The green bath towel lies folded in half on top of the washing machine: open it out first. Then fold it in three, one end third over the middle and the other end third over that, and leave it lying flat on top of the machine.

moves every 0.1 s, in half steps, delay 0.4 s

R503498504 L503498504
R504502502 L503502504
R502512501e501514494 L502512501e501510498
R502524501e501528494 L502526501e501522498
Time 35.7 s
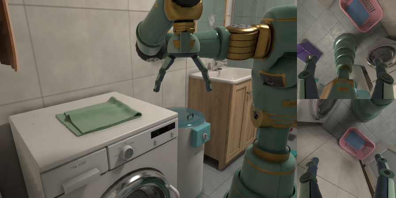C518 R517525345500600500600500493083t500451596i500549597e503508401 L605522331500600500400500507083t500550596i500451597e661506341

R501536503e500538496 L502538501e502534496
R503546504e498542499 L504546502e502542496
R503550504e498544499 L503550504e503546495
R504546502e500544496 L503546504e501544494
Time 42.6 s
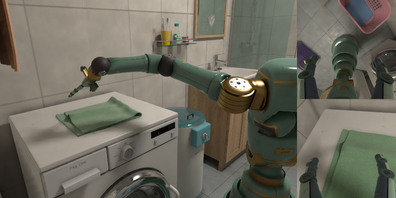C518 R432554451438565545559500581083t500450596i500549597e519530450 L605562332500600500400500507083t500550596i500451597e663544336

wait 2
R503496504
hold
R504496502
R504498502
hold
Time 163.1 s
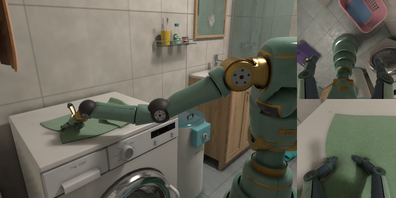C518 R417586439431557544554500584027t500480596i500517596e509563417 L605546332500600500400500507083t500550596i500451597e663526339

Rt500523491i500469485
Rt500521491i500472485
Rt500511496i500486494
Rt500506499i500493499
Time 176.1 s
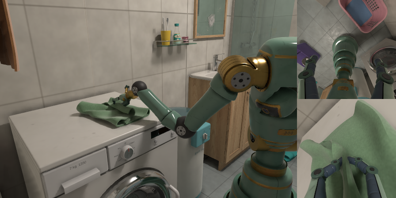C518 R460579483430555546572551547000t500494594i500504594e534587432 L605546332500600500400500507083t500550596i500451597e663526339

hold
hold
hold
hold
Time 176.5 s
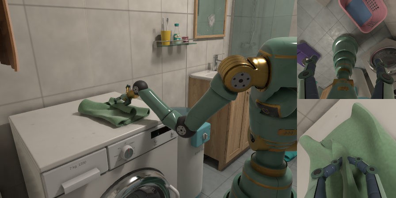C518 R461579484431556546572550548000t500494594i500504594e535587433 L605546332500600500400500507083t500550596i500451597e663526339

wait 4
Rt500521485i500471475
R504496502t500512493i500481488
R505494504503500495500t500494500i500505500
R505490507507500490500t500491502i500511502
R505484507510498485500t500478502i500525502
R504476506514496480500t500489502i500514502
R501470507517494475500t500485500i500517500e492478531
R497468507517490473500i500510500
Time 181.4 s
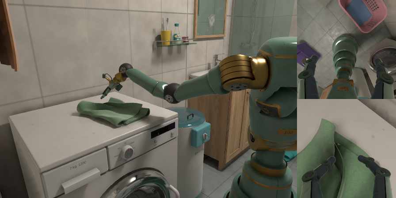C518 R444569490429570510498483599034t500478597i500523596e526560456 L605546332500600500400500507083t500550596i500451597e663526339

R485528508483490498500t500504500i500496500e483454507
R495528506483492498500t500502500e487460505
R501526503485492499500t500512497i500484495e488466501
R503520504488494501500t500501500i500500501
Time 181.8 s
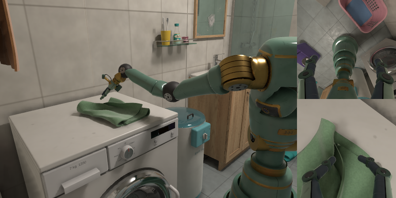C518 R441572491429570504495489599031t500479596i500521596e524555456 L605546332500600500400500507083t500550596i500451597e663526339

R503516504t500499501
R502512501498500499500i500507502
R502506501
hold
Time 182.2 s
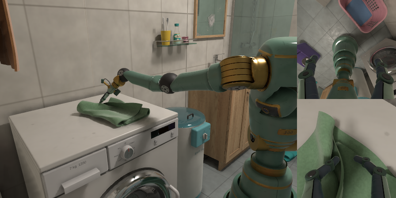C518 R440578491430571493489499599011t500488595i500510595e521548457 L605546332500600500400500507083t500550596i500451597e663526339

hold
hold
R503500499t500501500i500499500
R503504495t500507498i500491498
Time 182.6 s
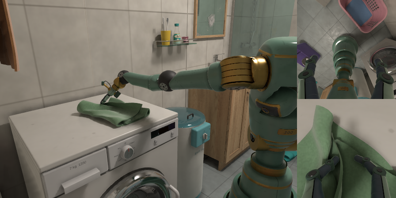C518 R440580492430571492489500599023t500483597i500517597e520547457 L605546332500600500400500507083t500550596i500451597e663526339

R501504494t500505500i500496500
R501504494t500505500i500496500
R503502495t500503501i500497501
R502500496t500505500
R502500496t500505500i500496500
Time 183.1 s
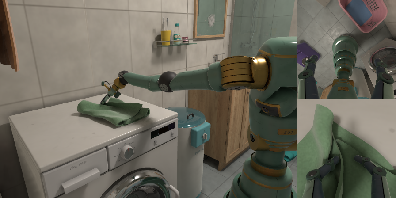C518 R440580491430571492489500599016t500486596i500514596e521549456 L605546332500600500400500507083t500550596i500451597e663526339

R503500495t500505500i500495500
Rt500505500i500495500
R503500499t500505500i500495500
Rt500505500i500495500
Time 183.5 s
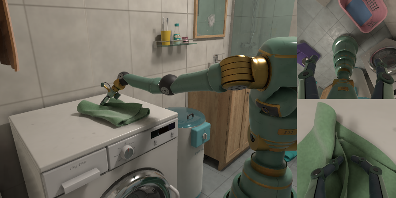C518 R440581489430571492489500599008t500492596i500510597e522551456 L605546332500600500400500507083t500550596i500451597e663526339

Rt500505500i500494500
Ri500493499
Rt500504499i500492498
Rt500508496i500487494
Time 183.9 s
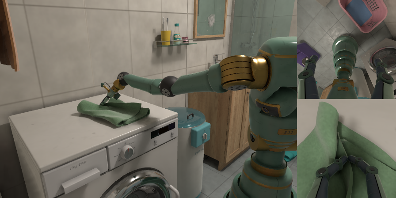C518 R440581488430571492489500599000t500497597i500506597e522553456 L605546332500600500400500507083t500550596i500451597e663526339

Rt500519487i500472480
Rt500527477i500463464
Rt500527475i500462459
Rt500525477
Rt500522479
hold
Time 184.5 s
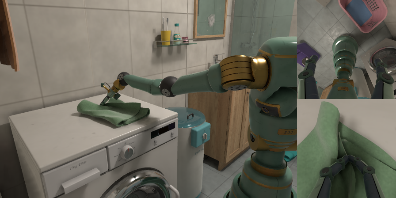C518 R440581488430571492489500599000t500500597i500505598e522553456 L605546332500600500400500507083t500550596i500451597e663526339

hold
R503498504
R503496504497502501500
R503494504496504500500
R505492504496506500500
R505490504493506501500
R506490505491508500500
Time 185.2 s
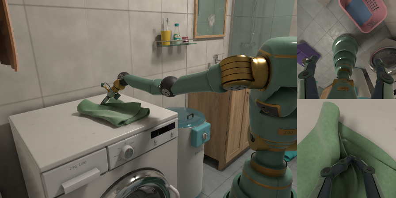C518 R440581489430571492489501599000t500504594i500506599e522553456 L605546332500600500400500507083t500550596i500451597e663526339

R505490504493508501500
R505492504493508501500
R506492505491508500500
R506492505491508500500
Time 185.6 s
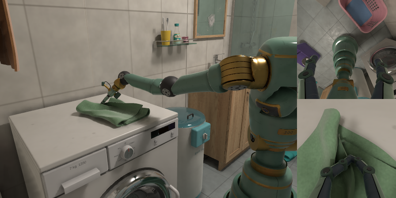C518 R441580489429570492493505600000t500504594i500506599e523553457 L605546332500600500400500507083t500550596i500451597e663526339

R506492505493508501500
R505494507493508501500
R504496506493508501500t500498501i500490496
R504496506492506503500
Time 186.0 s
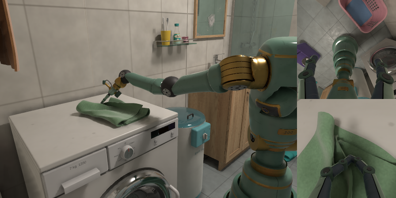C518 R442578490429570492500512599000t500504594i500506599e524553458 L605546332500600500400500507083t500550596i500451597e663526339

R504496506492508503500t500499500i500489495
R505496507492508503500
R506496505493508501500t500504498i500488494
R505496504492508503500t500510494i500480488
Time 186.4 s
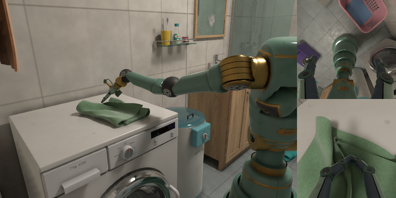C518 R442577491428569492506517598000t500500596i500506599e524553458 L605546332500600500400500507083t500550596i500451597e663526339

R505496504492508503500t500513492i500475484
R505496504492508503500t500514490i500473481
R505496504494506504500t500516488i500470476
R505496504495506502500t500517487i500467471
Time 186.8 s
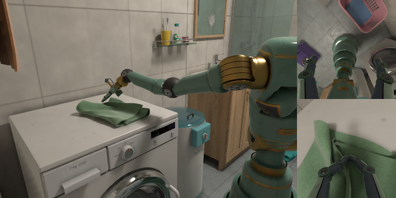C518 R443577492427567493511522597000t500499596i500505599e525554458 L605546332500600500400500507083t500550596i500451597e663526339

R505496504495506502500t500519484i500464465
Rt500520483i500464463
Rt500519484i500464464
hold
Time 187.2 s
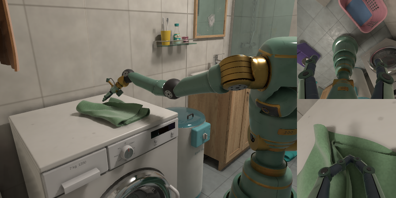C518 R443576493425565494516528595000t500502594i500505598e526556458 L605546332500600500400500507083t500550596i500451597e663526339

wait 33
R506498510t500519485i500465466e506492510
R511496514503496499500t500511492i500473479e509488513
R509494509505492498500t500494500i500494494
R507494499508488497500t500490502i500503498
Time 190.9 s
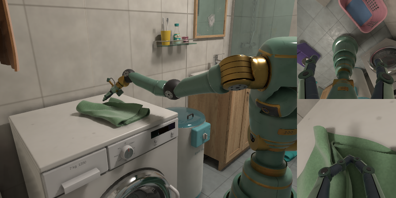C518 R444576493424565494517529594000t500502594i500505598e526556458 L605546332500600500400500507083t500550596i500451597e663526339

R505496494510486498500t500482503i500512499
R508502493508486497500t500491502i500506500
R507508495508484497500t500489501i500511500
R507512499508482497500t500494500i500507500
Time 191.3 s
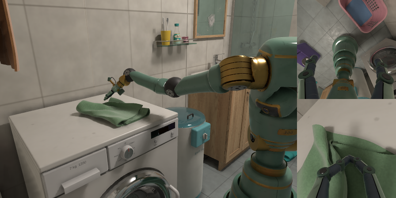C518 R445575494425566492512525596000t500498594i500505597e527554460 L605546332500600500400500507083t500550596i500451597e663526339

R505514503508482497500
R505514504505484498500
R505514504505490498500
R505514504505494498500
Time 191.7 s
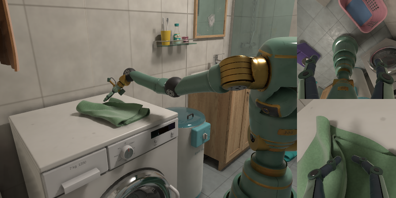C518 R446577493428568488501519598021t500484596i500515597e527554461 L605546332500600500400500507083t500550596i500451597e663526339

R505512504
R503506504
R501504503
hold
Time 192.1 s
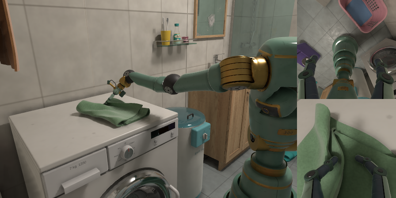C518 R447581493430570485493514599026t500482596i500518597e526551460 L605546332500600500400500507083t500550596i500451597e663526339

R502498501
hold
hold
hold
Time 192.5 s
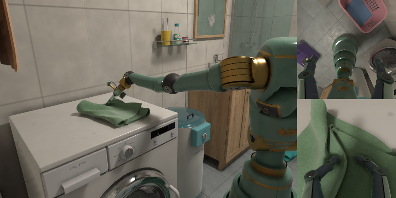C518 R447582494430570485493514599026t500482596i500518597e525550460 L605546332500600500400500507083t500550596i500451597e663526339

hold
R504500500492506503500t500501500i500499500
R505502498484512506500t500506499i500491498
R506502496480516506500t500504500i500496500
R504502495478518505500t500507498i500489497e515520505
R504502495477516502500t500503501i500498501e512514503
R505500498477514502500t500507498i500490497
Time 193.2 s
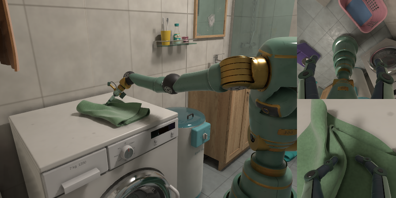C518 R447582493429569484496518598025t500482596i500518597e526553460 L605546332500600500400500507083t500550596i500451597e663526339

R504500497479512501500t500516492i500478488
R502498496484510501500t500525483i500467473
R502496496490508502500t500524483i500470474
R504496497495506502500t500523484
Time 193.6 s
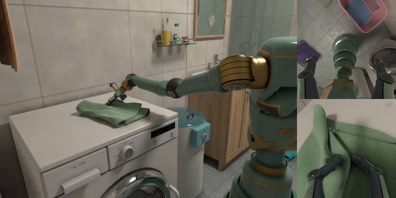C518 R447582492425564482507534594011t500488596i500510596e529557461 L605546332500600500400500507083t500550596i500451597e663526339

Ri500472476
hold
R501498503
hold
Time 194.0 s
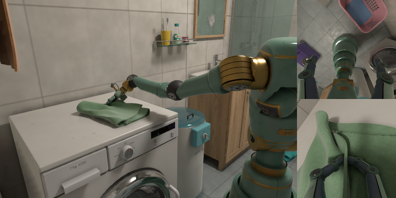C518 R448582491424562481512543590001t500492594i500504593e530558460 L605546332500600500400500507083t500550596i500451597e663526339

hold
hold
hold
hold
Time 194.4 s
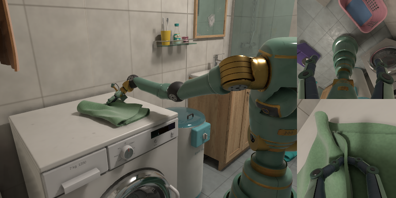C518 R448582491423561481513544589001t500493594i500504593e530559460 L605546332500600500400500507083t500550596i500451597e663526339

hold
R504496502498502499500
R503494504497504501500
R505490504499506502500
R505488504499510502500
R506486505497512501500
R506484505496512500500
R506484505496512503500
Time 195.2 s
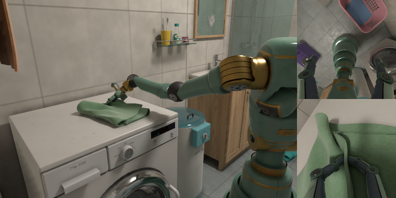C518 R448581491423561482515545588000t500493594i500504593e531560461 L605546332500600500400500507083t500550596i500451597e663526339

R506486505496512503500
R505488507495512502500
R505490507495512502500
R506492505496512503500
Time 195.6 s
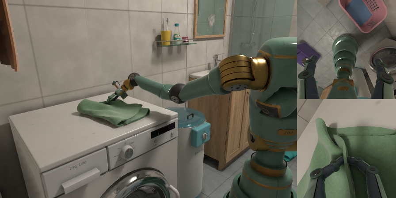C518 R449579492421560487521546586000t500493594i500504593e533562461 L605546332500600500400500507083t500550596i500451597e663526339

R506492505495510502500
R506492505494510504500
R508494506496512505500
R508496506496512505500
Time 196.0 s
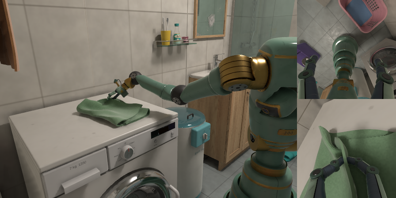C518 R449576493419559493529549582000t500493594i500504593e535564461 L605546332500600500400500507083t500550596i500451597e663526339

R508496506495512502500
R508494506495512502500
R510496507496512505500
R510498507496512505500
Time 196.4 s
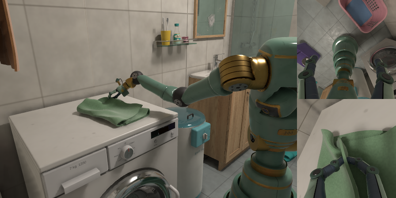C518 R451575494417556498534553578000t500493594i500504593e537567460 L605546332500600500400500507083t500550596i500451597e663526339

R510498507494512504500
R508496506494512504500
R510496507496512503500
R509498509496512503500
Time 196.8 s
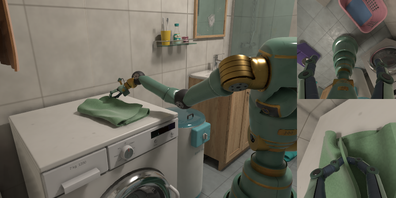C518 R452574495416555503539556573000t500493594i500504593e538568460 L605546332500600500400500507083t500550596i500451597e663526339

R509498509496512505500
R508498506496510505500
R506496505496508503500
R506498505496506503500
